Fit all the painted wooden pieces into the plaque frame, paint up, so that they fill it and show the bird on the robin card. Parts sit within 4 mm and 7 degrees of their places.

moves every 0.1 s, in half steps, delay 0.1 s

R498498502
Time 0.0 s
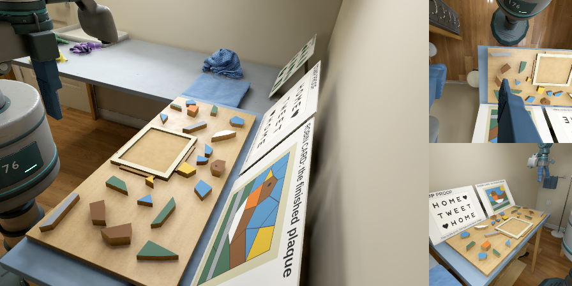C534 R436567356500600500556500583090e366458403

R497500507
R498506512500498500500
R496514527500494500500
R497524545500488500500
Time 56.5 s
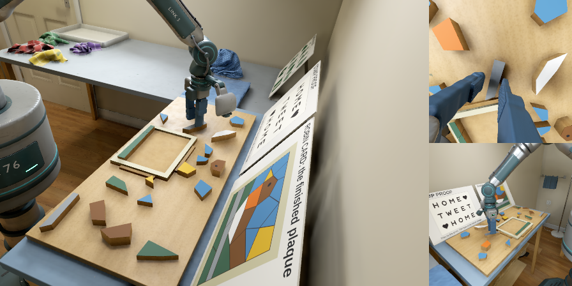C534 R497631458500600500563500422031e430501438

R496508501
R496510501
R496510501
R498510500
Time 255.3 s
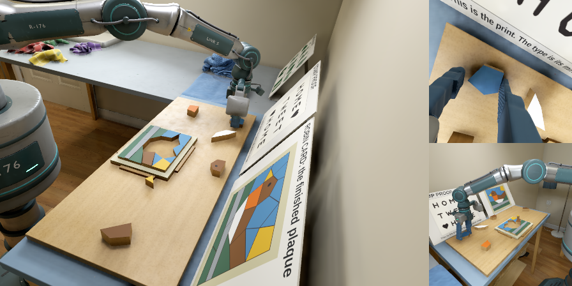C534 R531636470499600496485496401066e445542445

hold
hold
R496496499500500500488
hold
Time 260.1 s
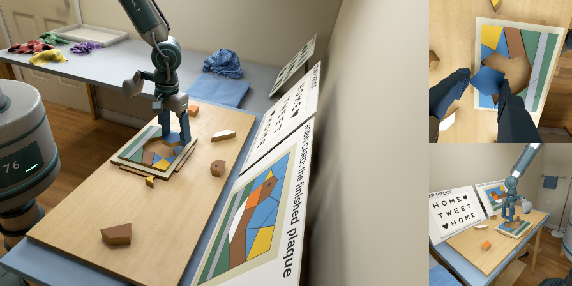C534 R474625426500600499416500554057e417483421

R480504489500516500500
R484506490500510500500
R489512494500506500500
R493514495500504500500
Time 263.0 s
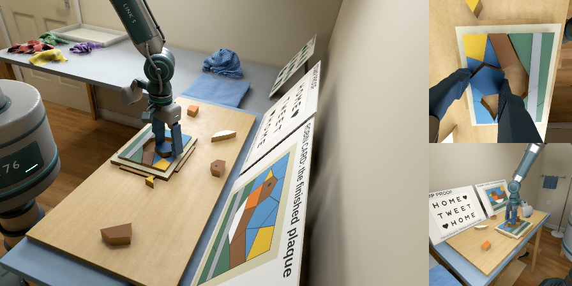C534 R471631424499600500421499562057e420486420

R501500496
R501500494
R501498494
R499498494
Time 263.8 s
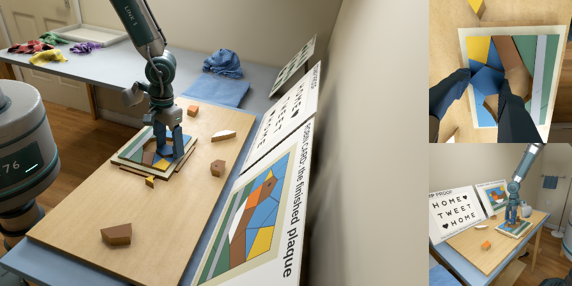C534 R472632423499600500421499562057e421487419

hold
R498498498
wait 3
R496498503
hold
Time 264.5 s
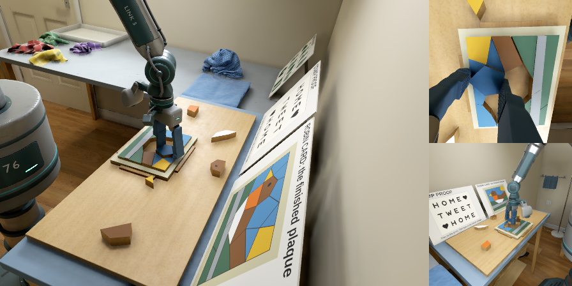C534 R472632422499600500421499562057e421487419

R496496503
R496496501500500500505
hold
hold
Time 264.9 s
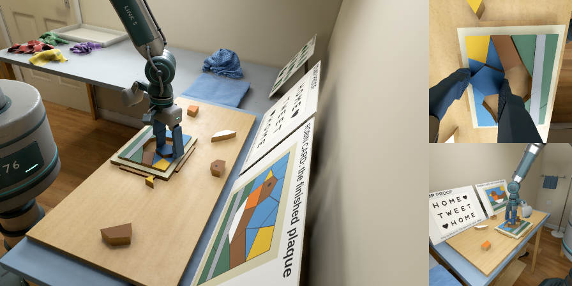C534 R471632423499600500421499562062e421486419

hold
hold
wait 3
R500498498
hold
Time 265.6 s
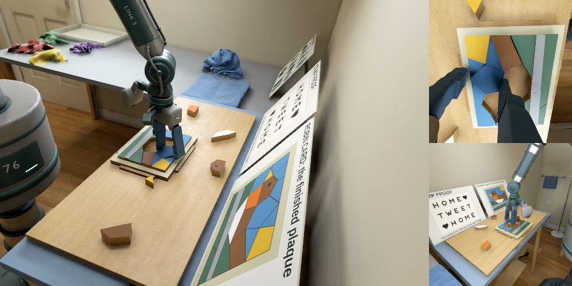C534 R471632423499600500421499562062e421487419

hold
R498498498
hold
hold
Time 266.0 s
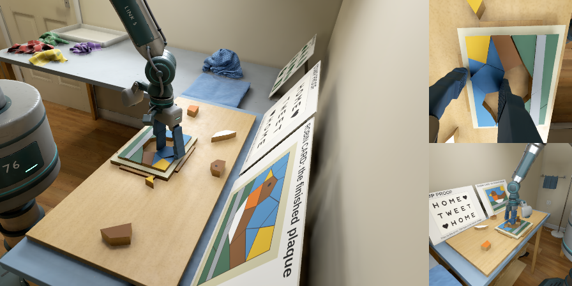C534 R472632423499600500421499562062e421487419

hold
hold
R498496498
R496494499
R496490499
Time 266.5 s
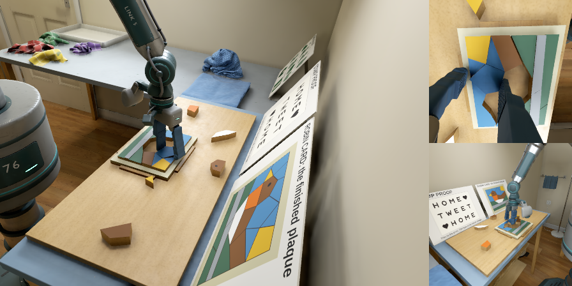C534 R472632423499600500421499562062e421486419

R496482501
R496476501
R496476501
R498480498
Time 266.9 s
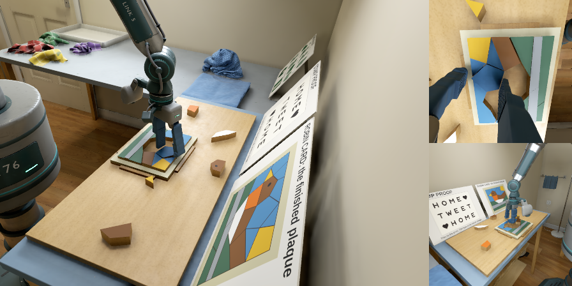C534 R471628423499600500421499562062e419484419

R498486498
R498492500
hold
hold
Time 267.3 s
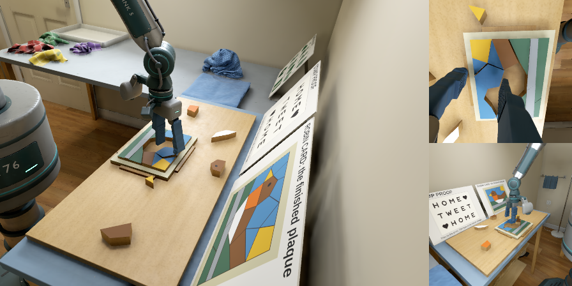C534 R471626423499600500421499562062e418483419

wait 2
R496500501
R494502503
R494506503
R494508503
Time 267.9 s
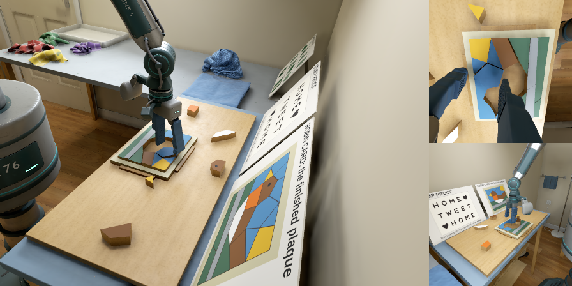C534 R471627423499600500421499562062e418483419

R496508501
R496506501
R498506498
R498508500
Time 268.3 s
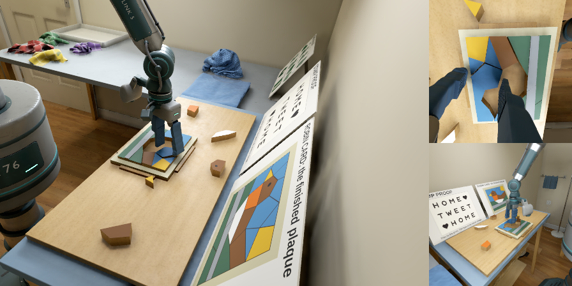C534 R471629423499600500421499562062e419485419

R498510500
R496508501
R496504501
R494500503
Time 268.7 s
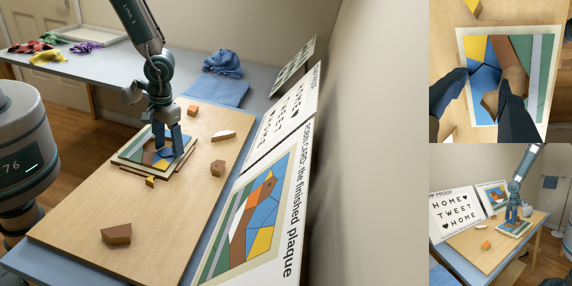C534 R471632424499600500421499562062e421486420

R492498503
R494498503
R496498501
hold
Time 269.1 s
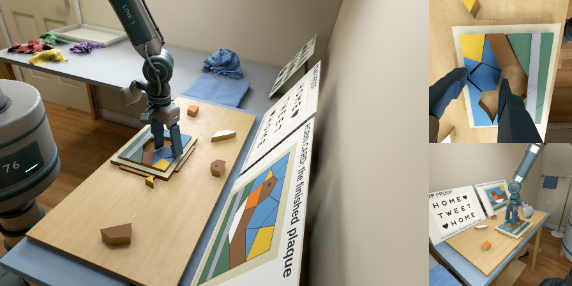C534 R470632424499600500421499562062e421486420

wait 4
R500498498
R501498496
R503498495
R504498497
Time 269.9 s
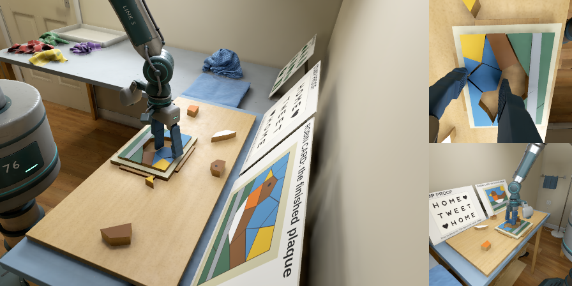C534 R470632424499600500421499562062e421486420

R502498498
hold
R497498496
hold
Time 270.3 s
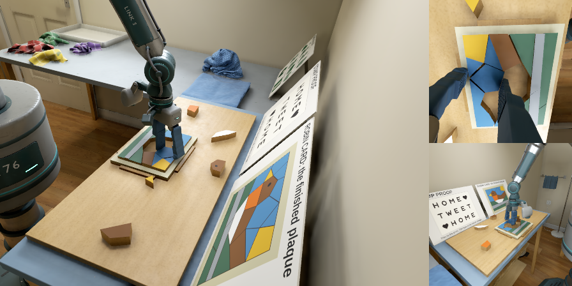C534 R471632423499600500421499562062e421487419

hold
R496496499
hold
hold
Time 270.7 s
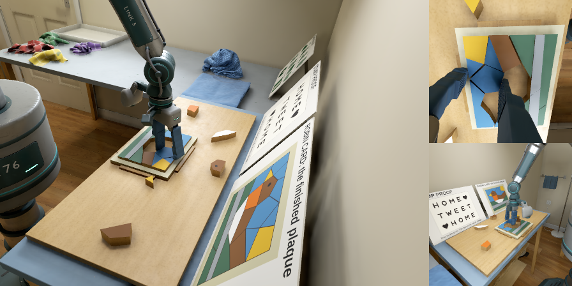C534 R471632423499600500421499562062e421487419

hold
hold
R500498498
R499498496
R499498494
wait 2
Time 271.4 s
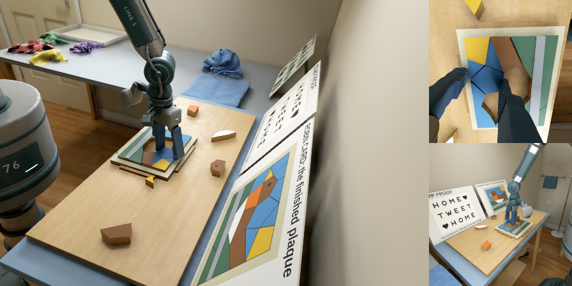C534 R471632422499600500421499562062e421487419

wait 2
R498496500
R496494503
R496486503
R496478503
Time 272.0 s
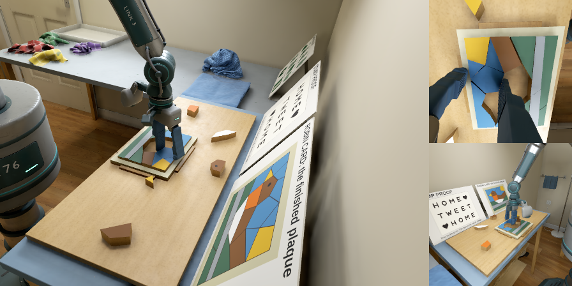C534 R471631423499600500421499562062e421486419

R498470500
R498470500
R498480500
hold
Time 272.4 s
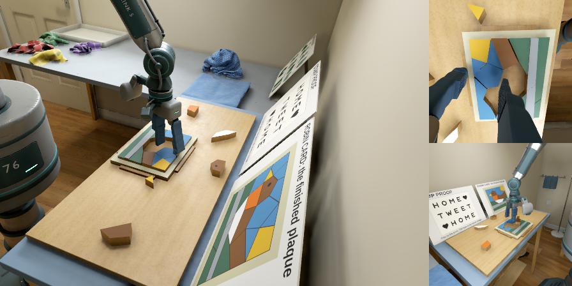C534 R471626423499600500421499562062e418483419

hold
hold
R496490486500502500500
R494484471500506498474
R490482445500512498500
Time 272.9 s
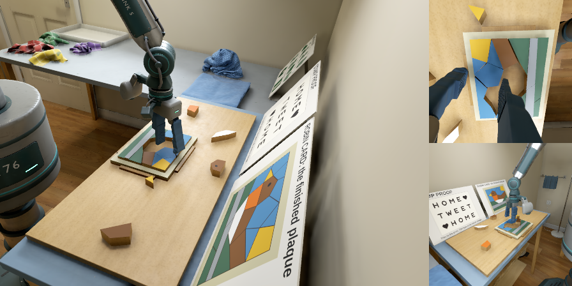C534 R471625421499600500422499562062e416482417

R484484423500518500500
R483490412500520500500
R483500412498522500500
R483510414498522500500
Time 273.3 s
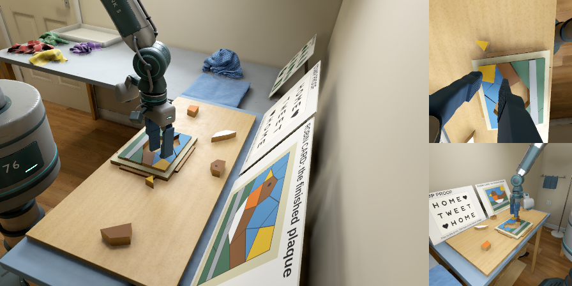C534 R468623405500600501430500572036e414480408

R482516420498520500500
R485516440500514500500
R488514463498508498500
R494510485498504498500
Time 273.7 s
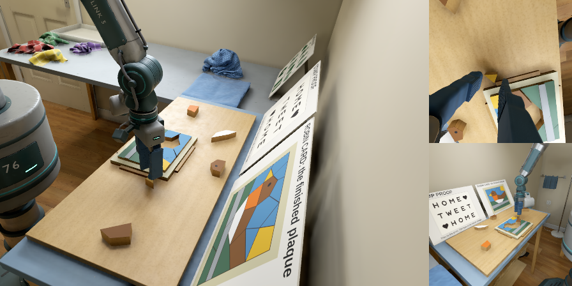C534 R466627391500600501440499580036e415482400

R495506495
R498502498
R498500498
hold
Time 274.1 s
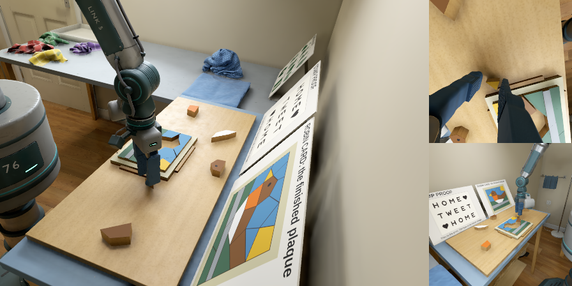C534 R465628389500600500441500581036e416483400

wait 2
R498498500
R500500498
R500504498
R498508498
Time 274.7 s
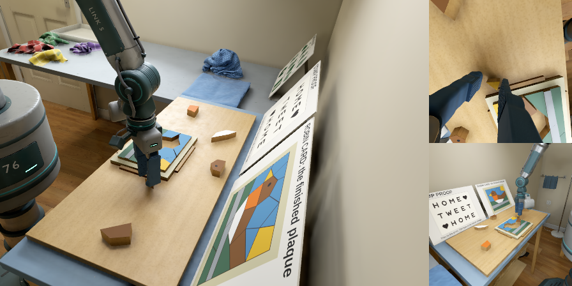C534 R466629389500600500441500581036e416483400

R498510500
R498510500
R498508498
R498508498
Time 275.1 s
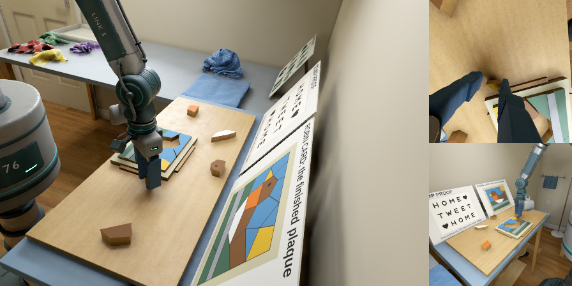C534 R466632389500600500441500581036e418485399

R498508498
R496508501
R496506501
hold
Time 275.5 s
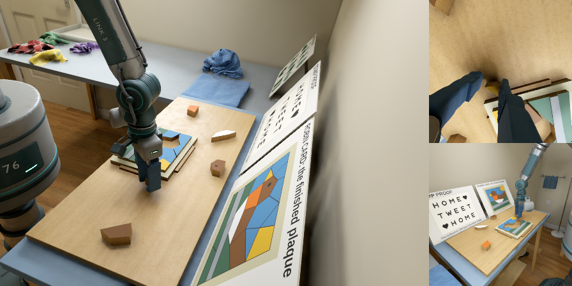C534 R465634389500600500441500581036e419486399

hold
R498498498500500500488
hold
R498498500
hold
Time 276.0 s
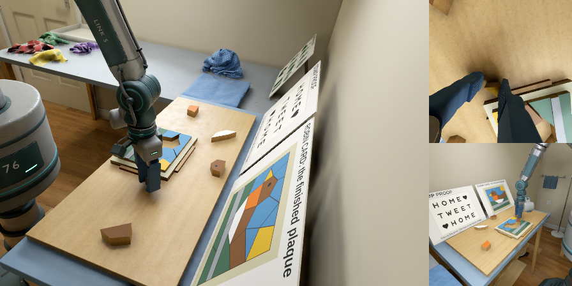C534 R466634389500600500441500581026e420486399

hold
hold
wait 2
R498490500
R498482500
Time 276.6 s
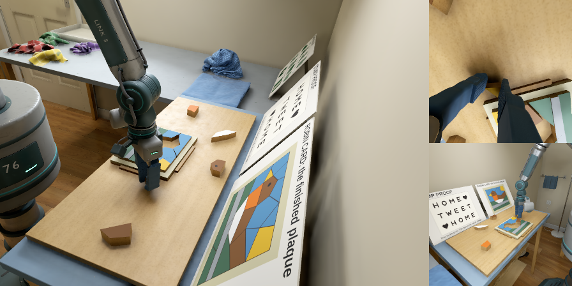C534 R466634389500600500441500581026e419486399

R498472500
R496468499
R496466499500498500500
R498470500
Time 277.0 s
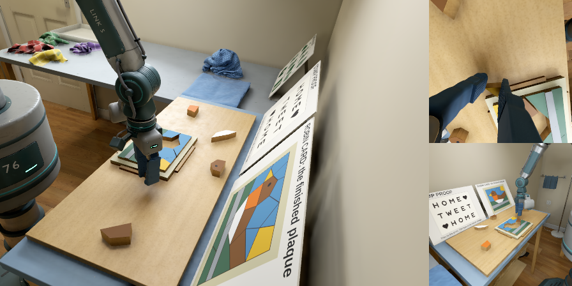C534 R465628389500600500441500580026e416482400

R499478504500494500500
R501484508500490500500
R501490510500486500500
R504496514500482500500
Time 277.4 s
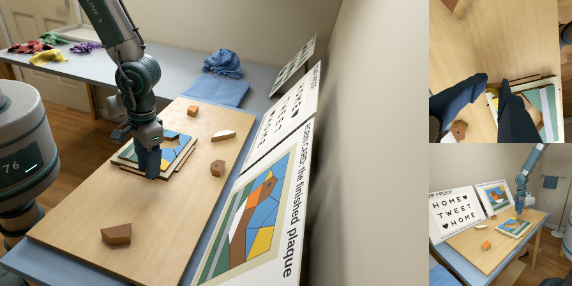C534 R466625391500600500435500576026e414481401

R505498518500476500500
R506498523500470500500
R508496525500466500500
R508496527500462500500
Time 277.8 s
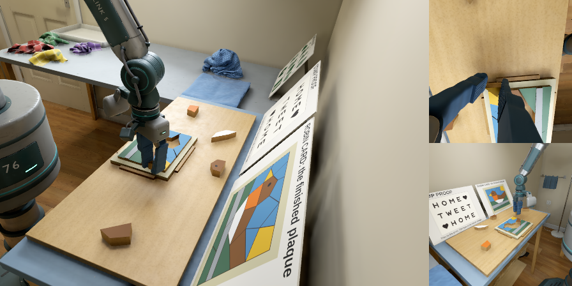C534 R467625395500600500423500564026e414481403

R508496527502460500500
R508496529502458500500
R508498529500458500500
R510500529500458500500
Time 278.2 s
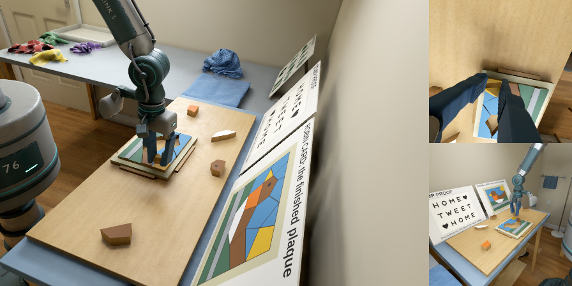C534 R470624401500600500406500535026e416482407

R511500531500458500500
R509498533500458498500
R507496533500458498500
R507494531502458500500
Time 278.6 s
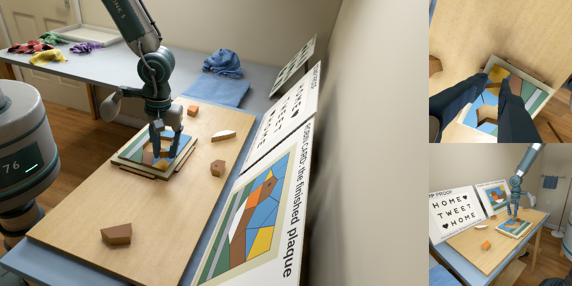C534 R473625408500600500400500504026e417482411

R507496531502458500500
R507498531500458500500
R509498533500458500500
R511496531500458500500
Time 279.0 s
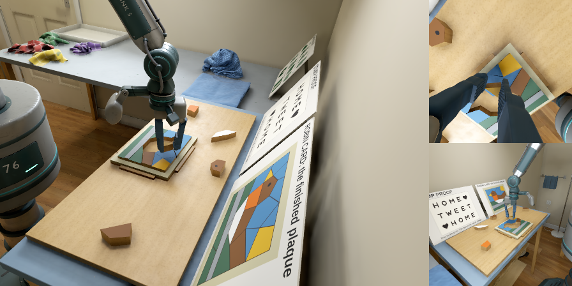C534 R475625415500600500404500473026e418483415

R509496531500458500500
R509498531500458498500
R509498531502458498500
R510500529502458500500
